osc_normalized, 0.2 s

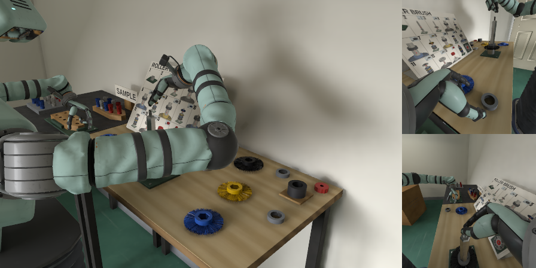R 489 -3 245, -55 34 -76, 52 85 0, 0, tips 13 36 104, 13 47 106, 6 37 62. L 435 402 62, -42 -49 -76, -77 64 0, 42, tips 13 -2 104, 13 -76 105, 5 -37 62. Base. Camera -31 -766 537, 63 67 -39, 73 -68 0

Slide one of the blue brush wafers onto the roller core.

[-0.011, -0.067, -0.041, -0.011, -0.008, -0.041, 1.00, 0.000, -0.009, 0.001, -0.001, 0.010, 0.001, 0.000, 0.000, 0.000, 0.000, 0.000, 0.000, 0.000, 0.000, 0.000, -0.04, 0.000, 0.000, 0.000, 0.000, 0.000, 0.000, 0.000, 0.000, 0.000, 0.000, 0.000, 0.000]
